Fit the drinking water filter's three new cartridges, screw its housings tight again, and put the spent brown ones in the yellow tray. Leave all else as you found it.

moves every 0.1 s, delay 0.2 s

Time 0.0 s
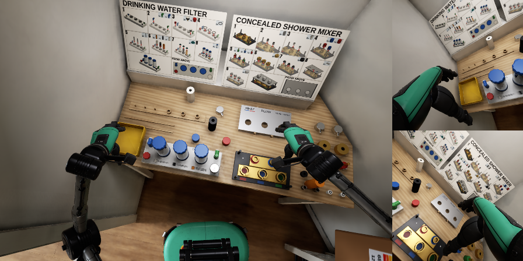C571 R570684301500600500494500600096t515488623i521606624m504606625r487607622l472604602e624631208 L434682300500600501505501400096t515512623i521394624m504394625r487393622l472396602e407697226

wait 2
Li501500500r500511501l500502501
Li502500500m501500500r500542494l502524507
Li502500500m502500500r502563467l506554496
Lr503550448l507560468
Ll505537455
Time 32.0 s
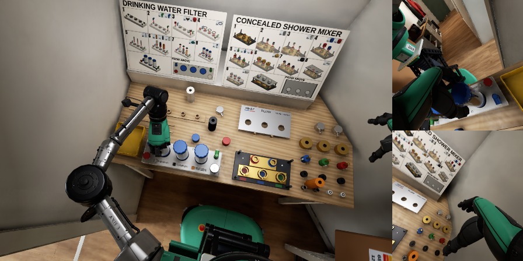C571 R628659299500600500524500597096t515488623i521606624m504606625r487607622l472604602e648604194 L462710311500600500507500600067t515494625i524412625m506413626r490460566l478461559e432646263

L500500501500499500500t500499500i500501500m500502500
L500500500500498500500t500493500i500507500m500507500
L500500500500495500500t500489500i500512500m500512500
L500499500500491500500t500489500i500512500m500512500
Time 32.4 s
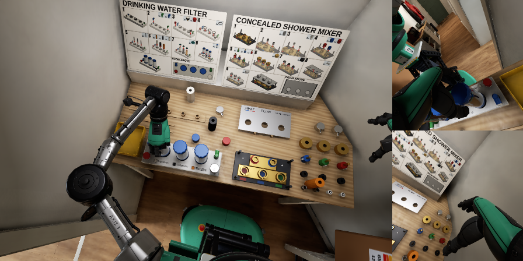C571 R628659299500600500524500597096t515488623i521606624m504606625r487607622l472604602e648604194 L462710311500600499506501600062t515492625i524414626m506415626r490460566l478461559e432646264

L501499500500481500500t500490500i500506500m500506500
L501500500501470500500t501493499i499503499m500504498e492500493
L500500500501457500500t502476496i498511498m499512496r500500497l501499498
L500499500500448500500t503461489i498519496m499520493
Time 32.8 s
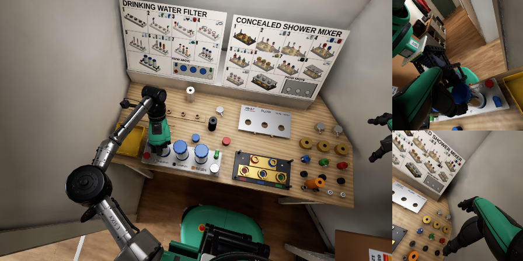C571 R628659299500600500524500597096t515488623i521606624m504606625r487607622l472604602e648604194 L462710311500600499479500598050t515487625i524421626m506421626r490460566l478461559e430646262

L500499501500443499500t504457486i498521495m499522492r500500497l501500497
L500499501500442499500t504456485i498524495m500524492r500500497l500500498
L501499500500442500500r500500497l500500498
L501499500500442500500r500500497l500500498
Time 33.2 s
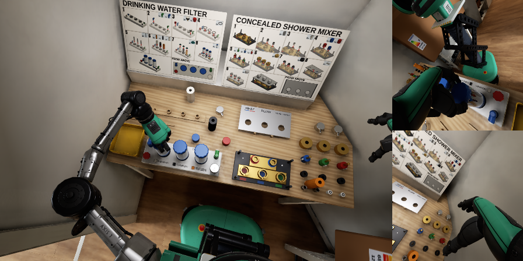C571 R628659299500600500524500597096t515488623i521606624m504606625r487607622l472604602e648604194 L461710311500600499420500560048t516485624i524422625m506422625r490460563l479460556e420648249

L500500500501442500500r500500497l500499498
L500500500501442500500t503457486i497522495m499522493l500499498
Re500500500 L500499500501447499500t503459487i497521495m498521493r500499497l500499498e488504457
L500500500501453499500t503461488i497519496m499520494l500499498
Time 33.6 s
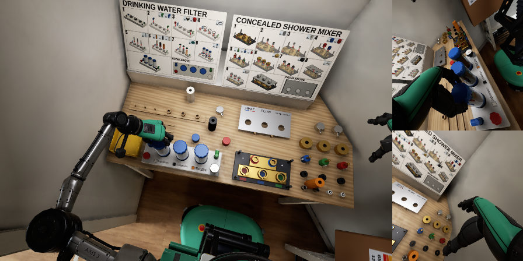C571 R628659299500600500524500597096t515488623i521606624m504606625r487607622l472604602e648604194 L461710311499600499402499478047t516486625i525423625m507423625r490460559l479460554e411648229

L500500501501456500500t504464489i497518496m499519494l500499498
L500500500500457500500t503464490r499499499
L500499500500457500500
L500500500500457500500t504463489r500498499
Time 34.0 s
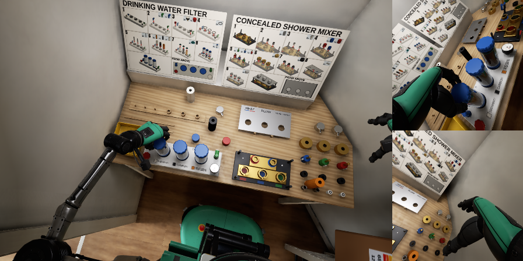C571 R628659299500600500524500597096t515488623i521606624m504606625r487607622l472604602e648604194 L461710311500600500439500420048t515486625i524423625m506423625r490459557l478458551e409648218

L500500500500456500500
L500500500500454500500t504462489i498519496m500520494
L500500500500449500500t504461488i498520496
L500500500499444501500t504460488m500521494
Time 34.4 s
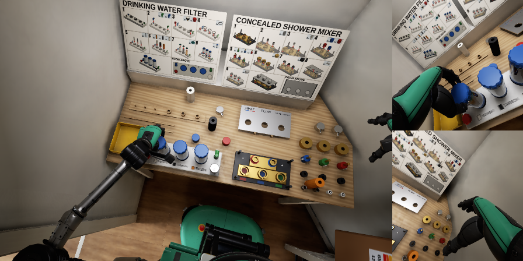C571 R628659299500600500524500597096t515488623i521606624m504606625r487607622l472604602e648604194 L461710311501600501508500400048t515486624i524423625m506423625r490457556l478458551e409647220

L500499500499442501500
L500499500499441501500e522501557
L500500500499441501500t505461488
L500500500498443501500e528497548
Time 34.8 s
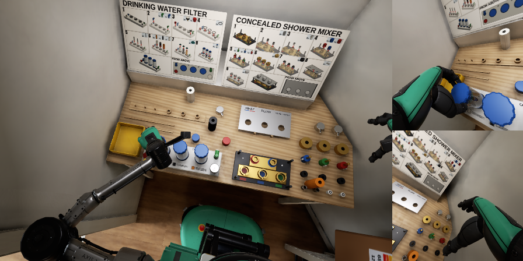C571 R628659299500600500524500597096t515488623i521606624m504606625r487607622l472604602e648604194 L461710310501600502572500431048t514486624i524423626m507422626r490457556l478458551e415648240

L500500499498451501500t505462489i498519496m499520494
L501499499498462501500
L501499499498475500500
L500499499499484500500
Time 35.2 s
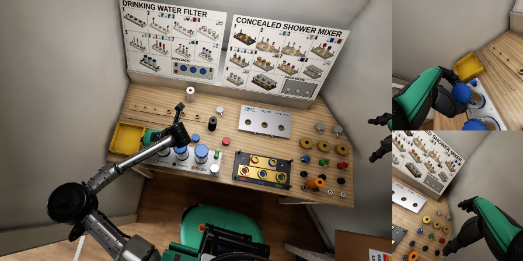C571 R628659299500600500524500597096t515488623i521606624m504606625r487607622l472604602e648604194 L461710310500600502600500500048t515486624i524423626m506423626r490457556l478458551e425648256

L500496499499492500500
L501494499
hold
hold
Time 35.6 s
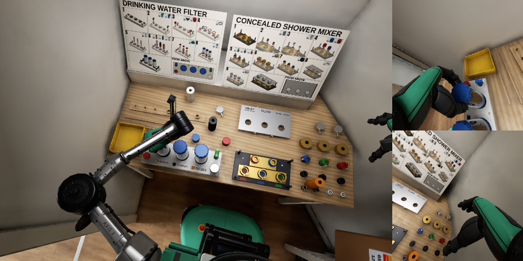C571 R628659299500600500524500597096t515488623i521606624m504606625r487607622l472604602e648604194 L461709310499600500598501521048t516486625i524423626m506423626r490457556l478458551e427648258

hold
R498493506502500500500
R496486513504500499500
R493479520506500498500
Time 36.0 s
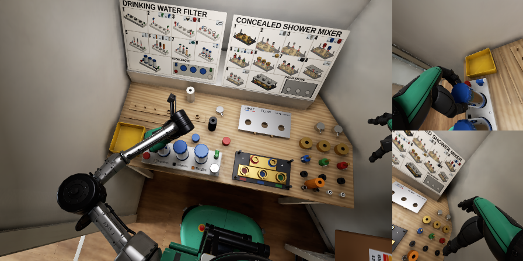C571 R628658300500600500524500597096t515488623i521606624m504606625r487607622l472604602e647603194 L461708310499600500598501521048t516486625i524423626m506423626r490457556l478458551e427648258

R490476524507500498500
R489473527508500498500
R490474526508500498500e493499517
R491477522507500498500e499506516 L500499500
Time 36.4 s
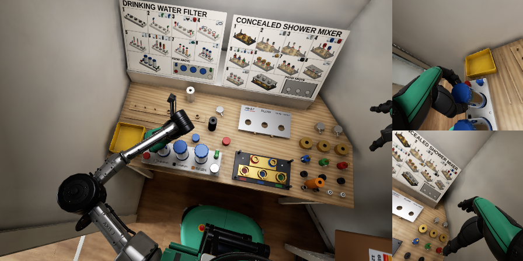C571 R624648311503599511524489596096t515488623i521606624m504606625r487607622l472604602e642599200 L461708310499600500598501521048t516486625i524423626m506423626r490457556l478458551e427648258

R495482517506500499500e500506513
R497487512504500499500e499502508
R498492508503500499500
R498495504
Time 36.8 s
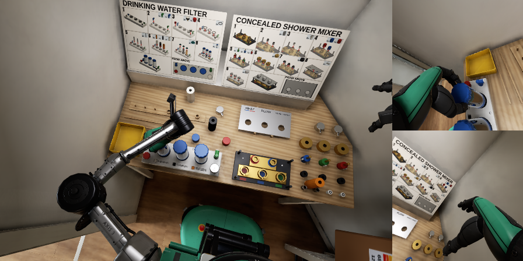C571 R621640318505598518524481595096t515488623i521606624m504606625r487607622l472604602e642601206 L461708310499600500598501521048t516486625i524423626m506423626r490457556l478458551e427648258

hold
hold
hold
hold
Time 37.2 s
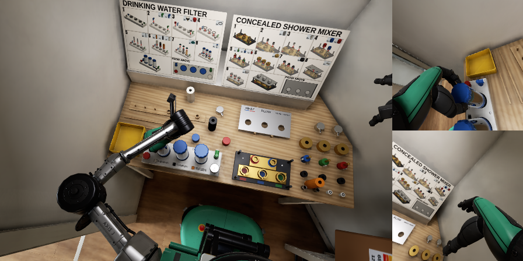C571 R621638320505598520524479595096t515488623i521606624m504606625r487607622l472604602e641600206 L461708310499600500598501521048t516486625i524423626m506423626r490457556l478458551e427648258

hold
L499489500500505500500e497491497
L499478500500511500500e496485495
L500469500500515500500t502462489m500519494e493483492
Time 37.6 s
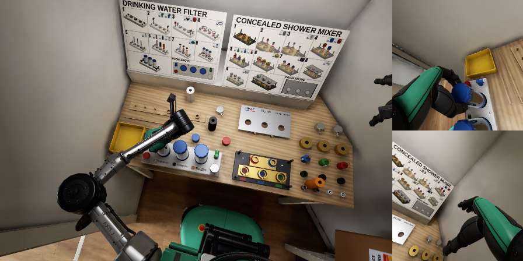C571 R621638320505598520524479595096t515488623i521606624m504606625r487607622l472604602e641601206 L461707310499600500598501518048t516486625i524423626m506423626r490457556l478458551e426647258

Re500501501 L501465500500516500500e493482490
L501463500500517500500e493483488
L500462500500518500500e492486487
L500463500500518500500e492490487
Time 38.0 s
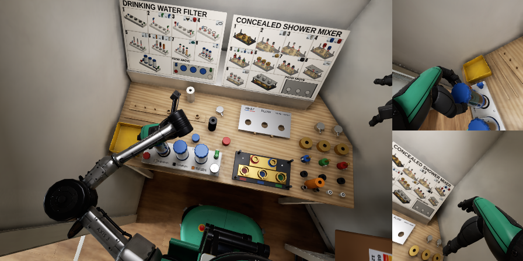C571 R621638320505598520524479595096t515488623i521606624m504606625r487607622l472604602e641601206 L461692310500600500600500494048t515486624i524423626m507423626r490457556l478458551e423639253

L500465502500518500500e494492489
L506473508500520500500e499491495
L513482517500522500500e503493502
L522493529500524500500e509493511
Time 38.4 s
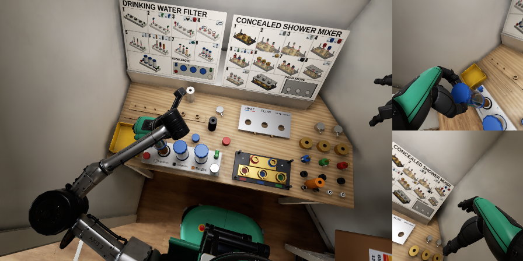C571 R621639320505598520524479595096t515488623i521606624m504606625r487607622l472604602e641601206 L462678312500600500594500467048t515486624i524423626m507423626r490457556l478458551e421635249

L528504537500525500500e513492516
L529516538501524500500
L526525536501522500500t504463490i498518496
L522535531501518499500
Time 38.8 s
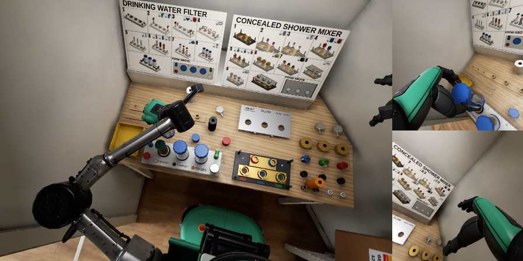C571 R621638320505598520524479595096t515488623i521606624m504606625r487607622l472604602e641601206 L472679326500600500576500435048t515486624i524423626m507423626r490457556l478458551e426632255

L518543525501514499500
L513548518501510499500e510508512
L508550513501507499500
L505546507501504499500
